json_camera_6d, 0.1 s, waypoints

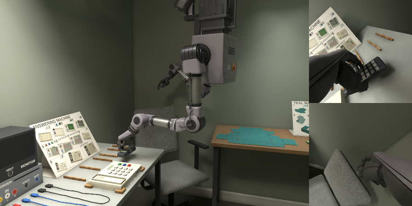R 93 -118 2041, 1 99 14, -83 -7 55, 0, tips 33 78 94, 26 110 121, 5 40 64, -11 37 59, -27 36 54. L -169 284 1425, 1 99 15, 91 5 -40, 42, tips 15 -18 124, 23 -75 125, 5 -75 125, -11 -40 61, -27 -38 56. Base. Camera 543, -1 -99 -14
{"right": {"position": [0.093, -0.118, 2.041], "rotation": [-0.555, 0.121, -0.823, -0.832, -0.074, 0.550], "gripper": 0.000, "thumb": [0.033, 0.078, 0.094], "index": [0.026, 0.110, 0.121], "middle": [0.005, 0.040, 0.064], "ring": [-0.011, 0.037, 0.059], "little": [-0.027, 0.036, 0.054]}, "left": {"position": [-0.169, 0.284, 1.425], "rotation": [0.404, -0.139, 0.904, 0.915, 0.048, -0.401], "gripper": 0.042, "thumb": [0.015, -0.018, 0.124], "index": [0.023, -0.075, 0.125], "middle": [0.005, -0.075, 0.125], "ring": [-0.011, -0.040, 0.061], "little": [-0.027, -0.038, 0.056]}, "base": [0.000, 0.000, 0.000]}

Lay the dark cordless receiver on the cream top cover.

{"right": {"position": [0.093, -0.118, 2.041], "rotation": [-0.551, 0.126, -0.825, -0.835, -0.071, 0.546], "gripper": 0.000, "thumb": [0.032, 0.078, 0.095], "index": [0.027, 0.110, 0.121], "middle": [0.005, 0.040, 0.064], "ring": [-0.011, 0.037, 0.059], "little": [-0.027, 0.036, 0.054]}, "left": {"position": [-0.176, 0.278, 1.379], "rotation": [0.575, -0.125, 0.809, 0.818, 0.074, -0.570], "gripper": 0.028, "thumb": [0.017, -0.035, 0.121], "index": [0.022, -0.066, 0.123], "middle": [0.005, -0.066, 0.123], "ring": [-0.011, -0.041, 0.058], "little": [-0.027, -0.038, 0.053]}, "base": [0.000, 0.000, 0.000]}
